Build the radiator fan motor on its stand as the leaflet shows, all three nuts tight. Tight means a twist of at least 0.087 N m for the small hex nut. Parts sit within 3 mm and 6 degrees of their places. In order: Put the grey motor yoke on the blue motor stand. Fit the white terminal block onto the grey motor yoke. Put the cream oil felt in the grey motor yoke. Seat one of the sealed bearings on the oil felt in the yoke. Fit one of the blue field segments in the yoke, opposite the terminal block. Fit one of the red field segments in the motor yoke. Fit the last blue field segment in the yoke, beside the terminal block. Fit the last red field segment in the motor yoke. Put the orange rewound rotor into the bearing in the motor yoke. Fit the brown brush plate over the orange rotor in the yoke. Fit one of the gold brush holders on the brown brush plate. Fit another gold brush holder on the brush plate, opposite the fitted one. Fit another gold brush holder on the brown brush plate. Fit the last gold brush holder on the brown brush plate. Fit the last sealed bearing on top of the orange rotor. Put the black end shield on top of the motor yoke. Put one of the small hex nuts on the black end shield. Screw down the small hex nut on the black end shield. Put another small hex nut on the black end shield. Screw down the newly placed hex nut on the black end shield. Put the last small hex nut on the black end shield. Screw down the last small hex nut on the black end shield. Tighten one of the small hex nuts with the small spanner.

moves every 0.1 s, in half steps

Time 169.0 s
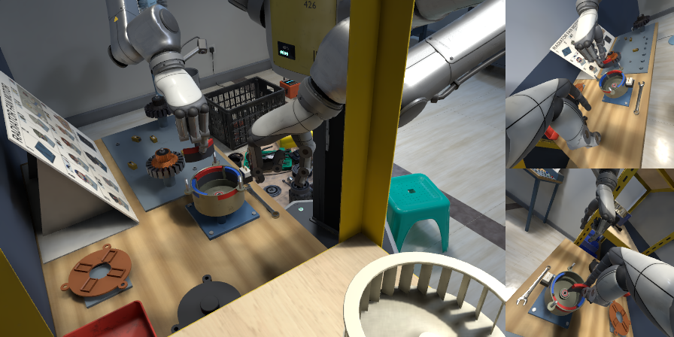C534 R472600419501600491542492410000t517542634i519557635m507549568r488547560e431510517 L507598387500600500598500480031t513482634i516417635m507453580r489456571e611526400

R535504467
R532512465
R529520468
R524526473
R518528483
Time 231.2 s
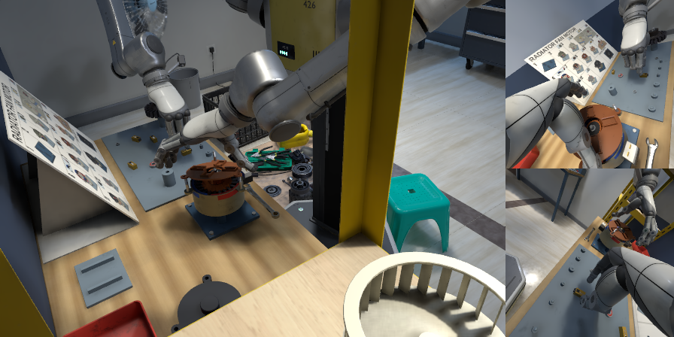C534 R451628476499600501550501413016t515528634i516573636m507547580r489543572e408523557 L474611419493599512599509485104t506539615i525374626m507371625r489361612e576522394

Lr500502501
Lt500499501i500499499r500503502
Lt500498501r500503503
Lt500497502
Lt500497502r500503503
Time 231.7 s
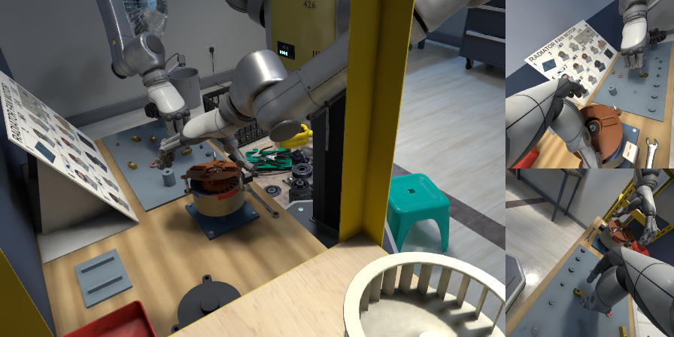C534 R451628476499600501550501413016t515528634i516573636m507547580r489543572e408523557 L474611419493599512599509485104t506537616i525371624m507371625r489364615e576522394

Lt500497502
Lt500497502r500503503
Lt500497502r500503502
Lt500497503r500503503
Lt500498504
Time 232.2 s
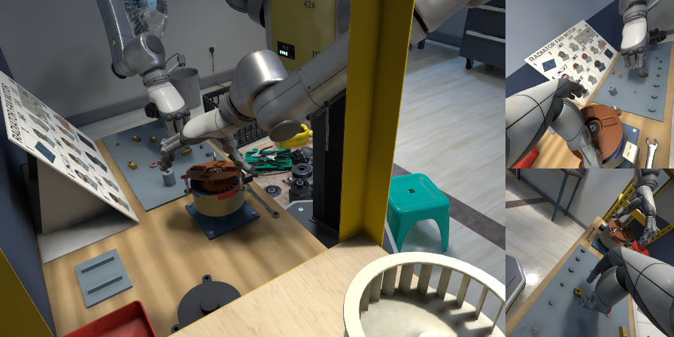C534 R451628476499600501550501413016t515528634i516573636m507547580r489543572e408523557 L474611419493599512599509485104t506532620i525371624m507371625r489369619e576522394

hold
Lt500499503
Lt500497502
Lt500498501
hold
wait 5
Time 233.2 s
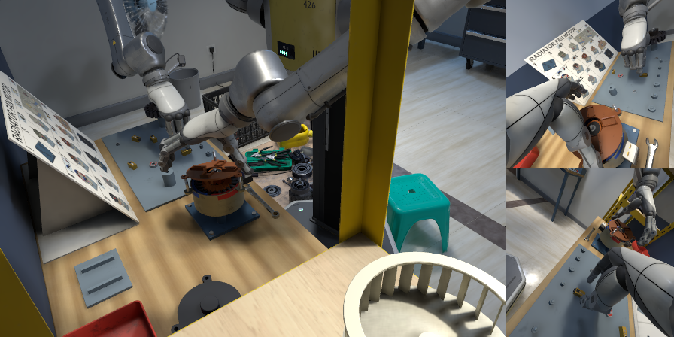C534 R451628476499600501550501413016t515528634i516573636m507547580r489543572e408523557 L474611419493599512599509485104t506529624i525371624m507371625r489369620e576522394

L502492501
L503482503
L503472503
L503470503
L506470499498502499500
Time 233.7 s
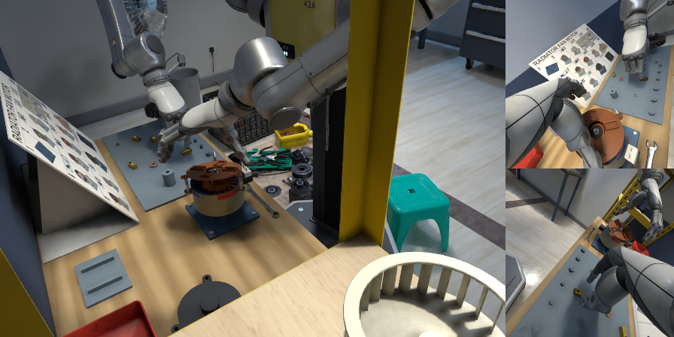C534 R451628476499600501550501413016t515528634i516573636m507547580r489543572e408523557 L474606419493599511598508485104t506529624i525371624m507371625r489369620e577519395

L510470491495502497500
L513470484493504496500
L519472477490504494500
L522480474490504494500
L522488472
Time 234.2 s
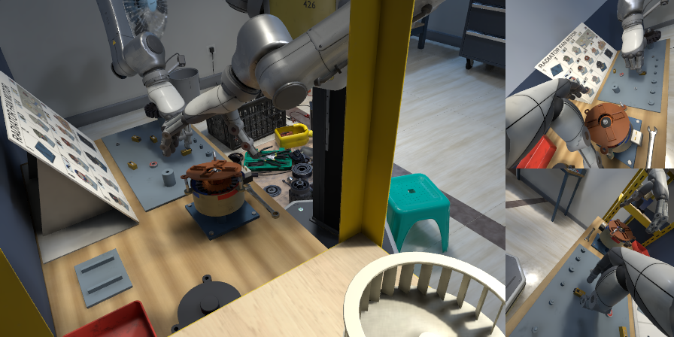C534 R451628476499600501550501413016t515528634i516573636m507547580r489543572e408523557 L479599413497600504598503481104t506529624i525371624m507371625r489369620e582515398

L522496472497500497500
L521500470498500499500
L521500470498502499500
L521498470498502499500
L521498470498500499500
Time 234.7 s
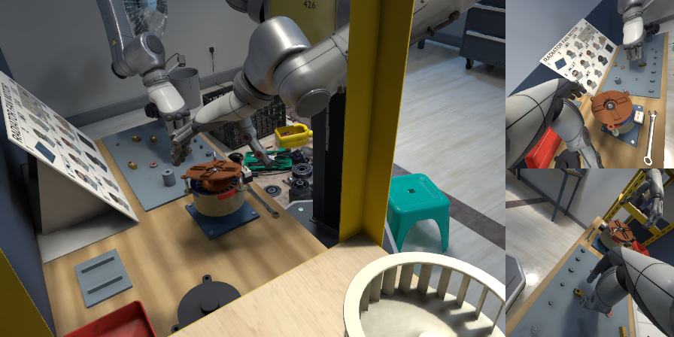C534 R451628476499600501550501413016t515528634i516573636m507547580r489543572e408523557 L485599404499600503598502480104t506529624i525371624m507371625r489369620e588517397

L524500471498500499500
L523502469498500499500
L524502471498500499500
L522500472498500499500
L520500474
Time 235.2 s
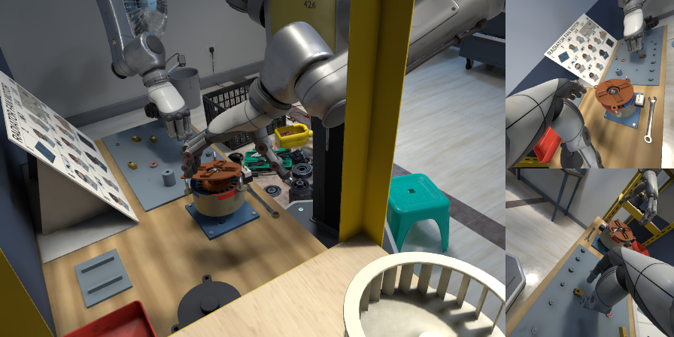C534 R451628476499600501550501413016t515528634i516573636m507547580r489543572e408523557 L491600395500600501598500480104t506529624i525371624m507371625r489369620e594520397

L521502476498502499500
L519502479
L515500486
hold
hold
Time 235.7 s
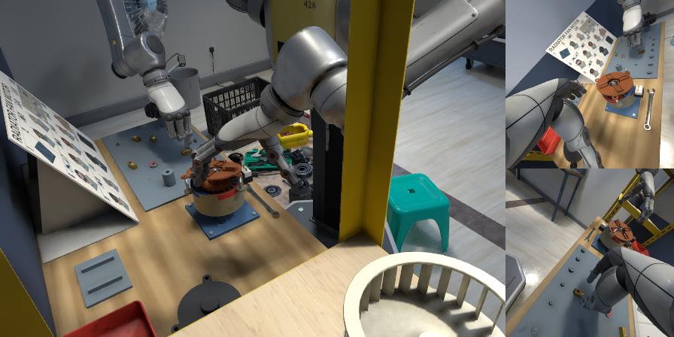C534 R451628476499600501550501413016t515528634i516573636m507547580r489543572e408523557 L494601391500600500598500479104t506529624i525371624m507371625r489369620e598522397

hold
L500498502
R500496502t500501500i500499499
R502482500500494500500
R505466497500488500500i500499500
R507458494500484500500t500501500
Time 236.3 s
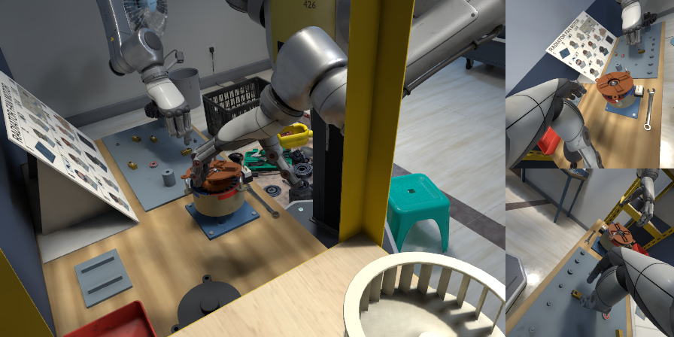C534 R451624476499600501553501415015t515529634i516572635m507547580r489543572e408522559 L494601391500600500598500479104t506529624i525371624m507371625r489369620e598522397

R508456492500482500500
R510456489500482500500
R511458487500480500500
R512464483500476498500
R512472481500474498500
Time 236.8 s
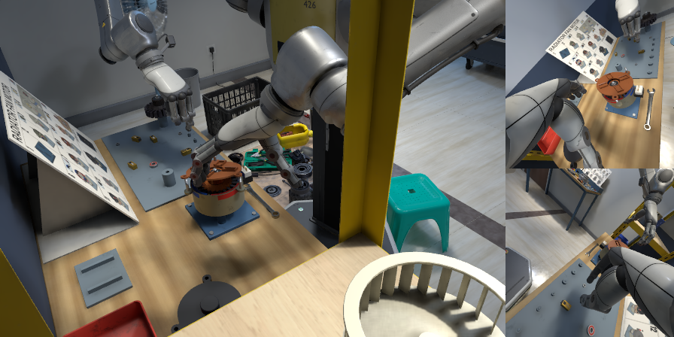C534 R454613472499600501569501427014t515529634i516572636m507547580r489543572e409521559 L494601391500600500598500479104t506529624i525371624m507371625r489369620e598522397

R514476474500472498500
R519478468500472498500
R523480461500470498500
R526482456500468498500
R528482454500468498500
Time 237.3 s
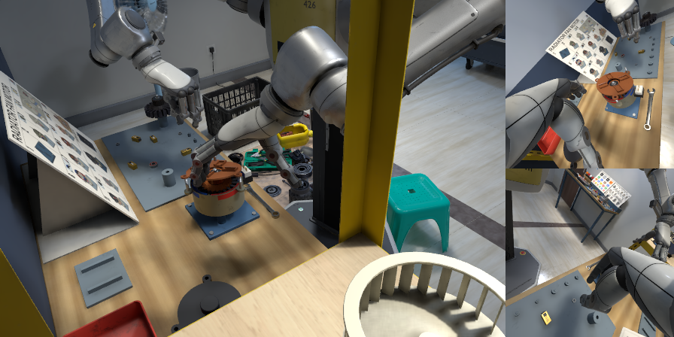C534 R459607462500600500586500450014t515529634i516572636m507547580r489543572e409525547 L494601391500600500598500479104t506529624i525371624m507371625r489369620e598522397

R529484451498470499500
R529488450498470499500
R527488450500470498500
R527490452500470498500
R528492454498470499500
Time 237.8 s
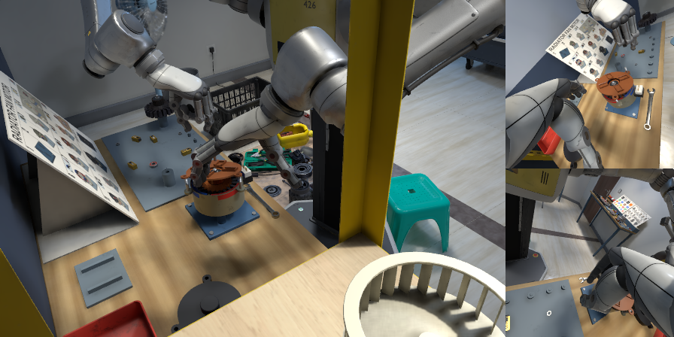C534 R467604448502600500597498477014t515529634i516572636m507547580r489543572e414529527 L494601391500600500598500479104t506529624i525371624m507371625r489369620e598522397

R528496456498472500500
R529500458500474500500
R529504458500476498500
R529508460498478499500
R520514472498482500500
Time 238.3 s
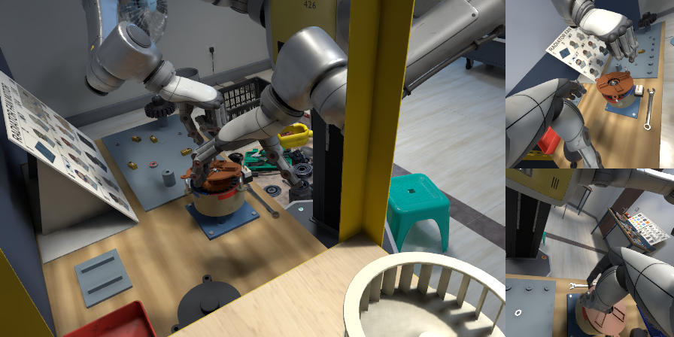C534 R475605436504600500600496502014t515529634i516572636m507547580r489543572e423535510 L495601391500600500598500479104t506529624i525371624m507371625r489369620e598522397

R511518487500488500500
R503526497500494500500
R500532502
R501520504
hold
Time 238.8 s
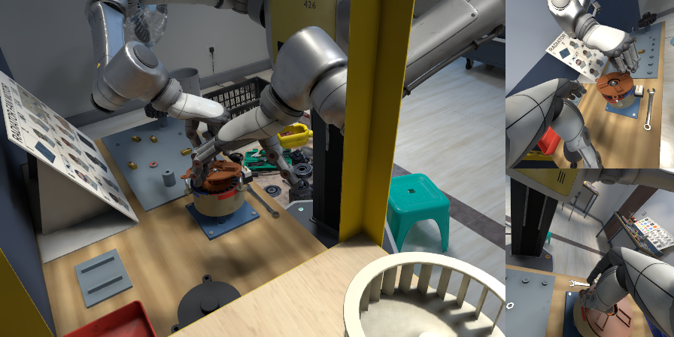C534 R476611433504600501600496508014t515529634i516572636m507547580r489543572e425540505 L494601391500600500598500479104t506529624i525371624m507371625r489369620e598522397

R500498502
hold
hold
R499500502
R497502503
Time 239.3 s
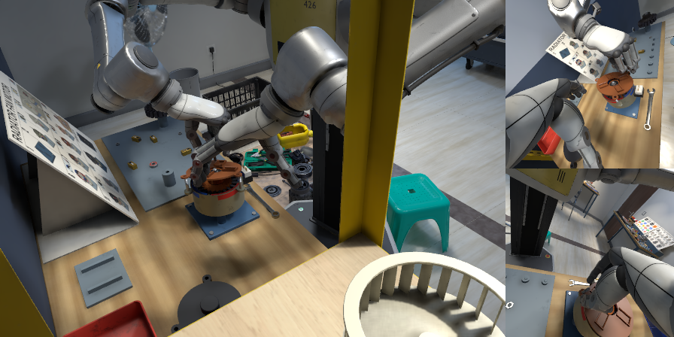C534 R476612433504600501600496508014t515529634i516572636m507547580r489543572e425540505 L494601391500600500598500479104t506529624i525371624m507371625r489369620e598522397

R495504503498500500500
R494506501
R497508503
R499508504
R501508504
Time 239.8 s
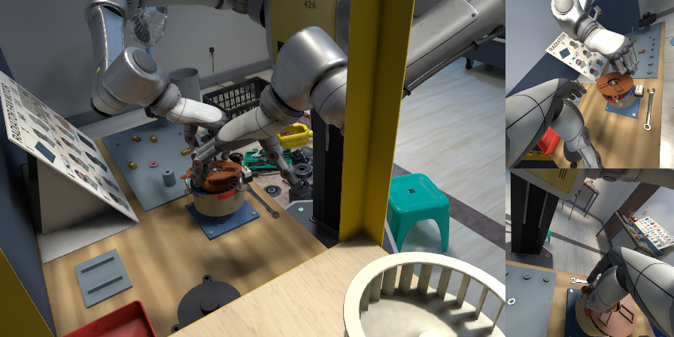C534 R475614433503600500600497508014t515529634i516572636m507547580r489543572e424542505 L494601391500600500598500479104t506529624i525371624m507371625r489369620e598522397

R500506502
R500506502
R501504504
R501502504
hold
hold
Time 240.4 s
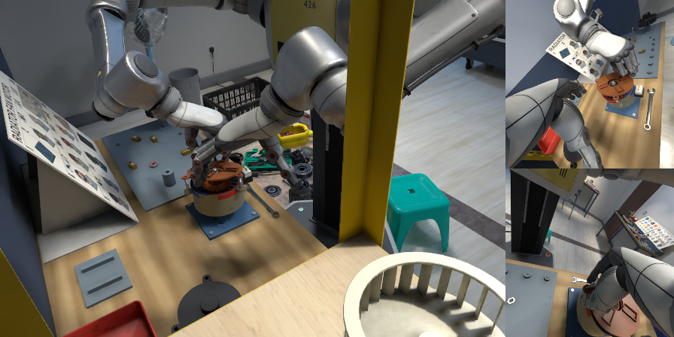C534 R475616433503600500600497508014t515529634i516572636m507547580r489543572e424543505 L494601391500600500598500479104t506529624i525371624m507371625r489369620e598522397

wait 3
R499498504
hold
R499498504
hold
hold
Rt500501500i500497500
Rt500504500i500494500
hold
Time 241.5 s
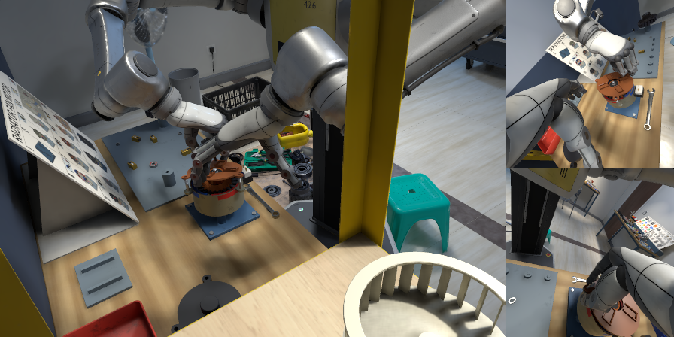C534 R475616433503600500600497508010t515531634i516568636m507547580r489543572e424543505 L494601391500600500598500479104t506529624i525371624m507371625r489369620e598522397

Rt501504500i501494500
Rt501504500i501494500
Ri500496500
Rt501504500i500499499
Rt501504500
Rt500499500i500497499
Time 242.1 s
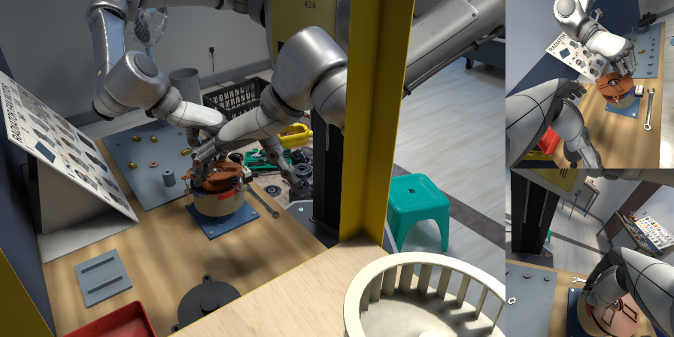C534 R475616433503600500600497508003t516537634i517566636m507547580r489543572e424543505 L494601391500600500598500479104t506529624i525371624m507371625r489369620e598522397

Rt500503499i501492498m500500499r500500499
Rt500507498i502487497m500500496r500500497
Rt501508498i502489497
Rt500506498m500500497r500500497
Rt500506498m500500497r500500497
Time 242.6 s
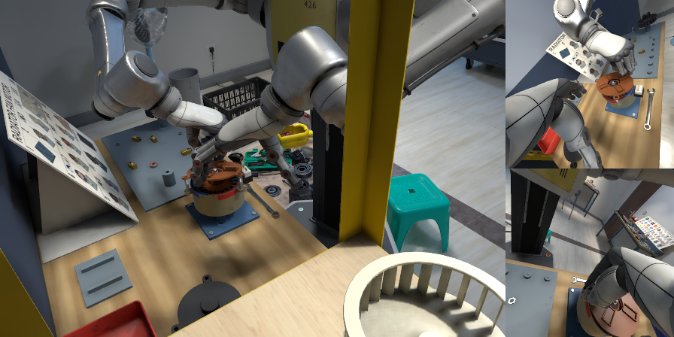C534 R475615433503600500600497508000t517538634i518561635m507547576r489543568e424543505 L495601391500600500598500479104t506529624i525371624m507371625r489369620e598522397

Rt500506498m500500497r500500497
Rt500505498m500500497r500500497
Rt500505499m500500497r500501497
hold
Rt500505499m500500497r500501497
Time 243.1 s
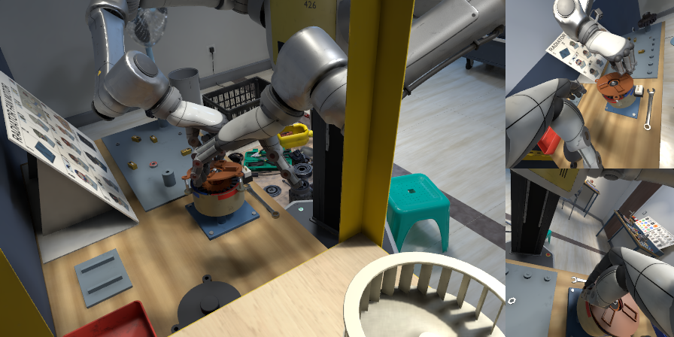C534 R475615433503600500600497508000t517538634i518561635m507547572r489544564e424543505 L495601391500600500598500479104t506529624i525371624m507371625r489369620e598522397

hold
Rt500506498m500500497r500501497
hold
hold
R499498502t500505498m500501499r500501499
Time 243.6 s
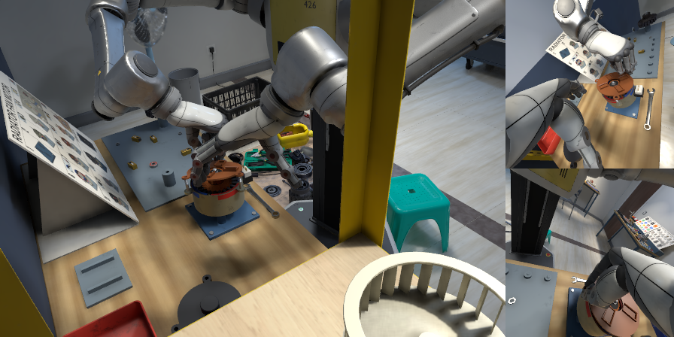C534 R475615433503600500600497508000t517539634i518561635m507547568r489546560e424543505 L495601391500600500598500479104t506529624i525371624m507371625r489369620e598522397

R499496502
R499494502t500504499
R499496502t500502500m500500501r500500501
R500494502t499502500i500496499
R501494504t499502499
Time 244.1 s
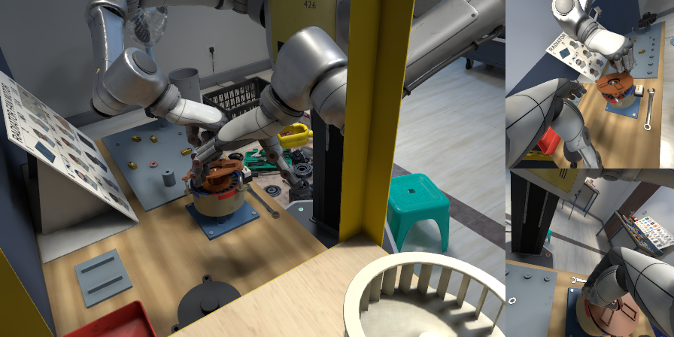C534 R475614433503600500600497508000t517543632i518556634m507548569r489546561e424542505 L494601391500600500598500479104t506529624i525371624m507371625r489369620e598522397

R501494504t499499500i500499500
R501494504t499496501i500501500m500500502r500499502
Rm500500503r500499503
R499496502t499498501r500499503
Ri500499500m500499502
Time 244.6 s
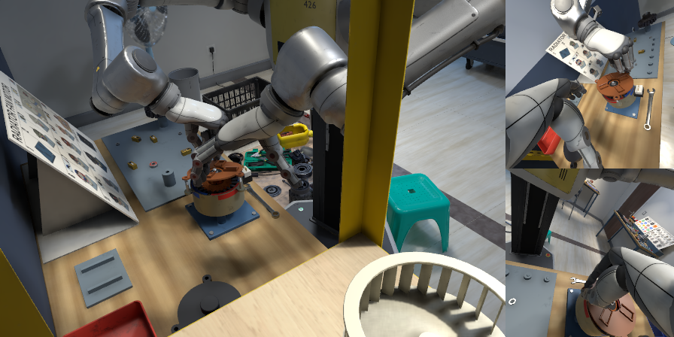C534 R475613433503600500600497508000t517540633i518557634m507548572r489545564e424542506 L494601391500600500598500479104t506529624i525371624m507371625r489369620e598522397

Rm500499502r500500501
Rt500501500i500498500
Rt500502499i501497499m500501500
Rm500501499
Rt500502500
Ri500497499r500500499
hold
Ri500498500
Rt500500499i500499500r500500501
Rt500499500i501500500r500500501
Ri500501500
Rt500498500i500501500
Ri500502500
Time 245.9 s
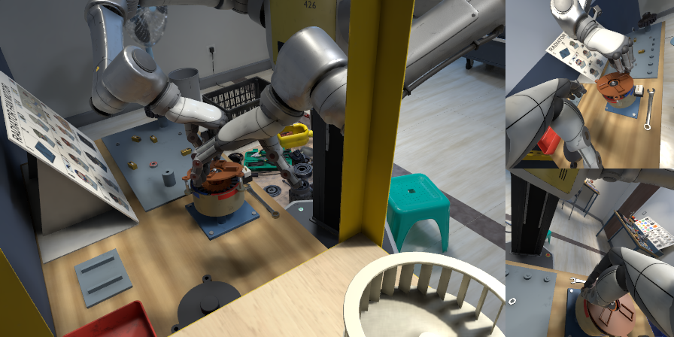C534 R475613433503600500600497508000t517540633i518558635m507548572r489545564e424542506 L494601391500600500598500479104t506529624i525371624m507371625r489369620e598522397

Rt500496500i500505500
Rt499492501i499512500m500499503r500499503
Rt498492501i498511500m500498504r500499505
Rm500499504r500499505
Rm500499504r500499504
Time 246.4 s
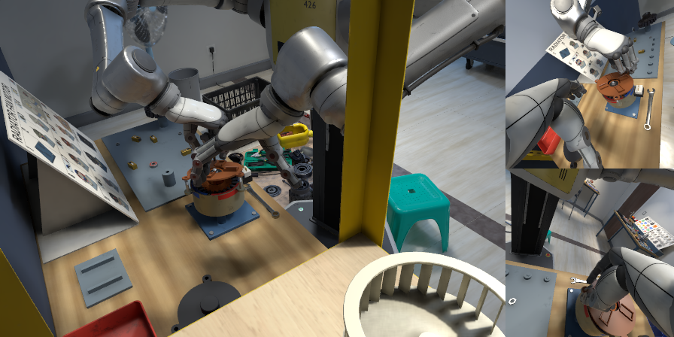C534 R475613433503600500600497508011t515531634i517570635m507546576r489544569e424542506 L494601391500600500598500479104t506529624i525371624m507371625r489369620e598522397

Ri499501501m500500502
Rt500499500m500500502
Rm500501502
hold
R501502504
R501506504
R501508504
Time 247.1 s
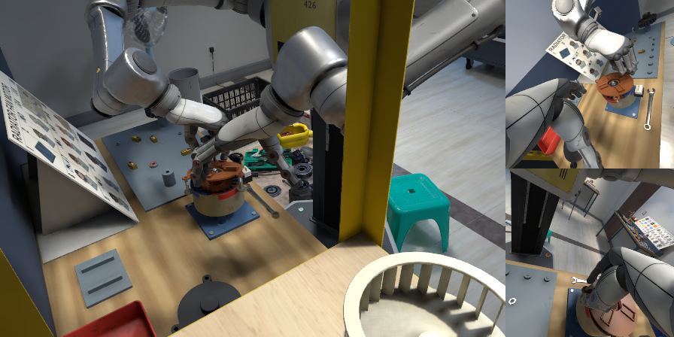C534 R475615433503600500600497508013t515531634i516571636m507547580r489543571e424542505 L494601391500600500598500479104t506529624i525371624m507371625r489369620e598522397

R501508504
R503508503
R503506503
hold
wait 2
R499498502t500502500i500496500
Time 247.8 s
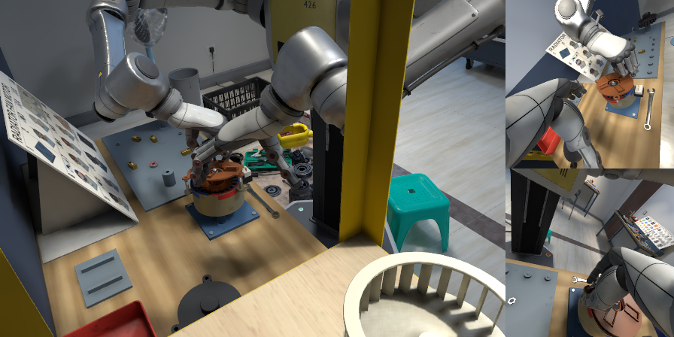C534 R475616433503600500600497508013t515531634i516571636m507547580r489543571e424543505 L494601391500600500598500479104t506529624i525371624m507371625r489369620e598522397

R498498500t501505500i501493500
hold
R500500502t501504500i501493499
Rt501504500i500498499
Rt500501500
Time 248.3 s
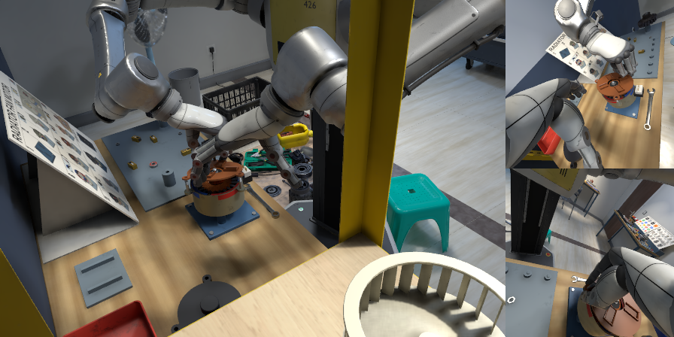C534 R475617433503600500600497508005t516535634i517565636m507547580r489543571e424544505 L495601391500600500598500479104t506529624i525371624m507371625r489369620e598522397

Rt500503499i501494498m500500499r500500499
Rt500503499m500500497r500501497
Rr500500497
Rm500500496r500500497
Rt500503499r500501497
Rt500503499m500500497r500501498
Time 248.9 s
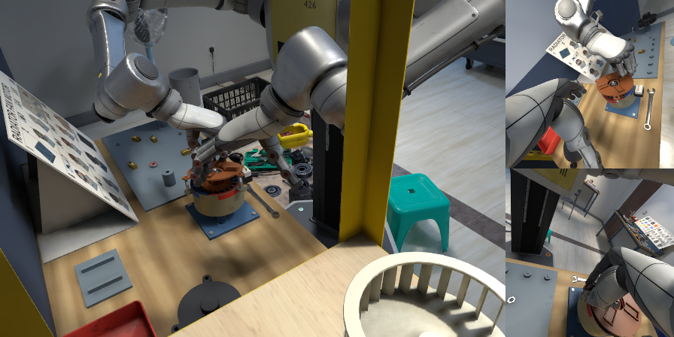C534 R475617433503600500600497508004t516536634i517564635m507547575r489544567e424544505 L495601391500600500598500479104t506529624i525371624m507371625r489369620e598522397

Rt500503499
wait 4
R501496504
hold
R500494502
R499494502
R499494504
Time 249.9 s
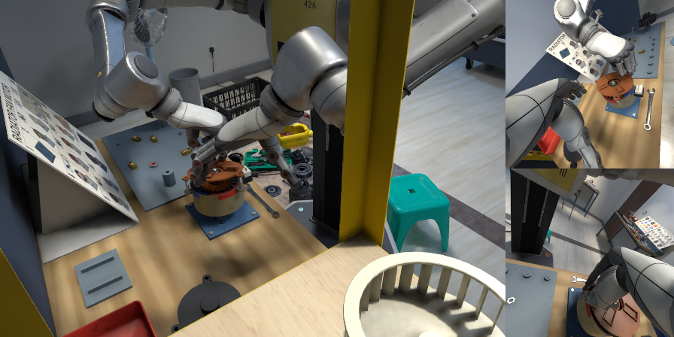C534 R475616433503600500600497508003t516536634i517563635m507547574r489545566e424543505 L494601391500600500598500479104t506529624i525371624m507371625r489369620e598522397

Rt500503499i500496499r500500499
R500496502t500503499
Rt500503499
R501496504t500502499
hold
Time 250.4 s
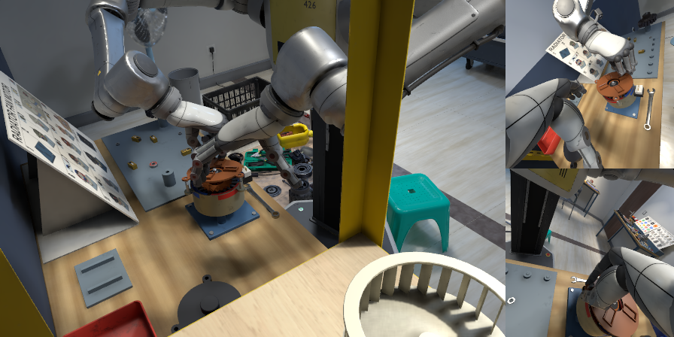C534 R475615433503600500600497508002t516537633i517563635m507547574r489545565e424543505 L494601391500600500598500479104t506529624i525371624m507371625r489369620e598522397

R499496504
R499496502
R500496502
R500496502t500503500
R501496504t500503500
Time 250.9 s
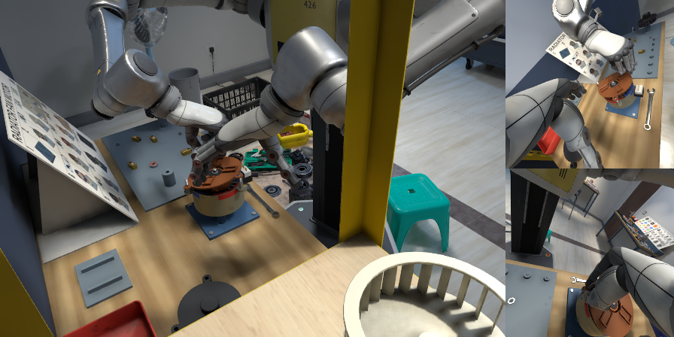C534 R475615433503600500600497508002t516537633i517562635m507547574r489545565e424543505 L494601391500600500598500479104t506529624i525371624m507371625r489369620e598522397

R501496504t499502500
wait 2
Rt499503499
Rt499503499
Rt499503499
Rt499502500
Rt499502500 Lt501487506i500495498m499497500
Lt507450514i502487492m499492499r499495499
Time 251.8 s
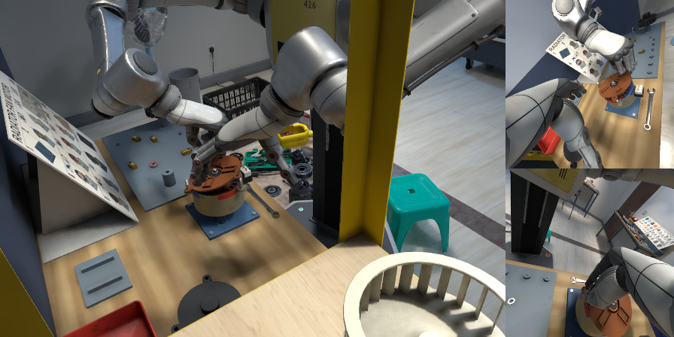C534 R475614433503600500600497508001t516537634i517562635m507547574r489545565e424542505 L494601391500600500598500479104t507527625i525370624m507370625r489369620e598522397

Rt500503499 Lt514410506i503484489m499476494r496486494
Rt500503499 Lt520389478i503481484m499470488r494482491
Rt500503499 Lt517416469i502487489m499475487r494484490
Rt499503499 Lt510455473i501492492r496488490
Rt499503499 Lt503487489i501498498m499498499r498495496
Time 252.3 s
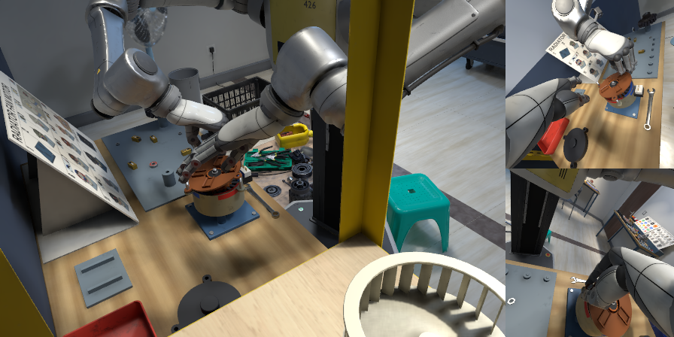C534 R475614433503600500600497508001t516538634i517562635m507547574r489545565e424542505 L494601391500600500598500479047t528404610i529346606m505335611r482347609e598522397

Rt499503499 Lt501495495i501504504m499511510r499500500
Lt500501498i502511511m500556526r501525518
Lt499506498i502524520m501606502r505584517
Lt498513497i502528519m501604455r508610474
Lt498512497i501520513m500563438r507582437
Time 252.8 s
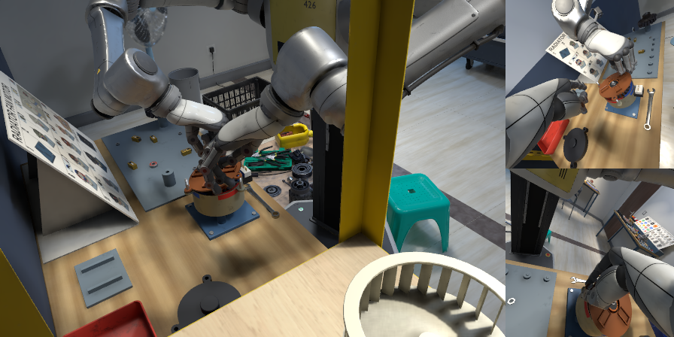C534 R475614433503600500600497508001t516538634i517562635m507547574r489545565e424542505 L494601391500600500598500479000t528406604i531368624m506441617r486429623e598522397

Lt500505495i500510505r503531441
Lt499505501i500506503
Lt500502499r500499494
L501498506t500502501i500503501m501500497
L511498518t500501501
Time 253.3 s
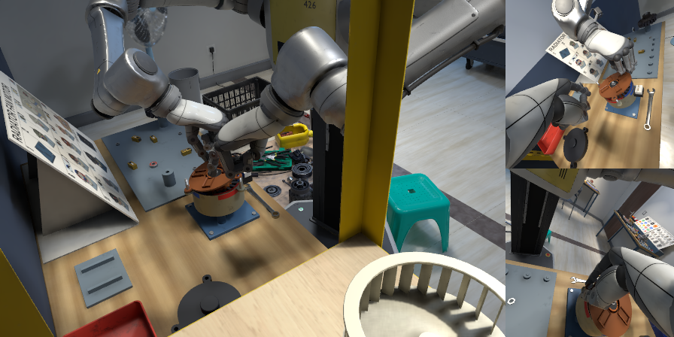C534 R475614433503600500600497508001t516538634i517562635m507547574r489545565e424542505 L495601391500600500598500479000t527414601i531381631m505457575r489459564e598522397

L518498531t500501501e518510500
L522496538m500500497
L524498539
L523500542
L522502540m500500497
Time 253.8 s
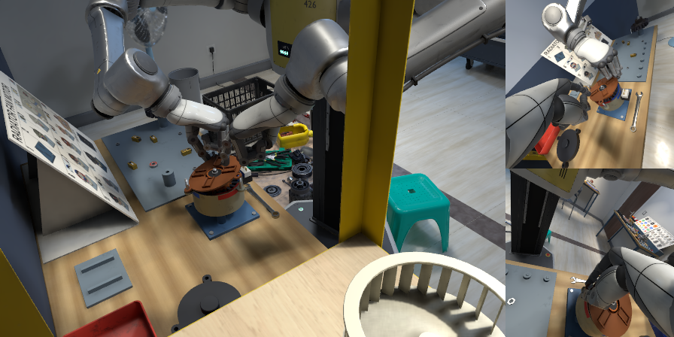C534 R475615433503600500600497508001t516538634i517562635m507547574r489545565e424542505 L500601400500600500598500479000t527414602i531382631m505457573r489459564e605523399

L520502540
Rt499503499 L517504537
Rt499503499 L513504534m500500497
Rt499502499 L512506530
Rt499502500i500497500 L509506527
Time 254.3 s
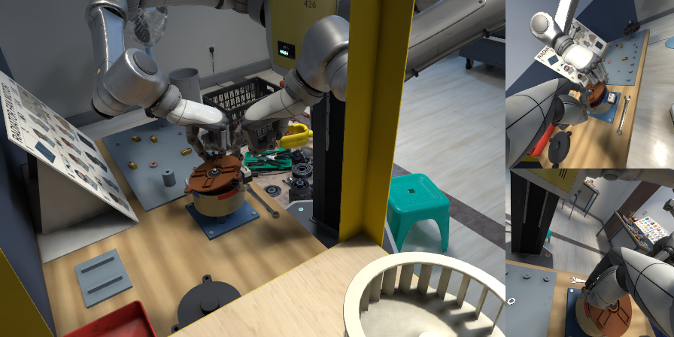C534 R475614433503600500600497508001t517538633i517562635m507547574r489545565e424542505 L505603409500600500598500479000t527414602i531382631m505456571r489459564e608522400

Rt499502500 L503508522
Rt499503499 L500514518
Rt500505499i501496499 L501518514
Rt500505499 L500512508
Rt500504499
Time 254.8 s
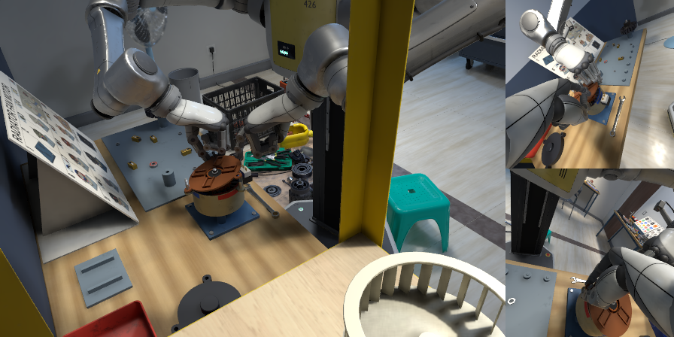C534 R475615433503600500600497508000t516538634i518561636m507547574r489545565e424542505 L505607413500600500598500479000t527415602i531382631m505456571r489459564e607522400

Rt499504499
Rt499504499
Rt499504499
Rt499504499
Rt499504499 L499498504
Rt499504499
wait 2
L499500504
